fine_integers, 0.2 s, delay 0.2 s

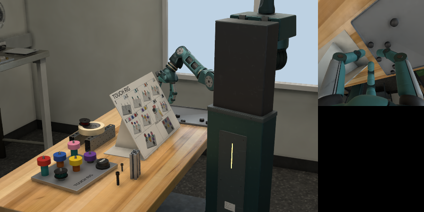R 164 578 108, -9 -3 -100, 72 -69 -4, 33, tips 0 -25 152, 21 12 152, -21 12 152. Base. Camera -1524 -781 780, 73 61 -31, 64 -77 -1
16423,57758,10752,-28816,-12309,1525,3300,0,-2505,15204,2143,1238,15230,-2130,1230,15240,0,0,0

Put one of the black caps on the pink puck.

16323,57523,8135,-28755,-12384,1548,3294,0,-2506,15199,2153,1285,15241,-2166,1235,15251,2,0,3
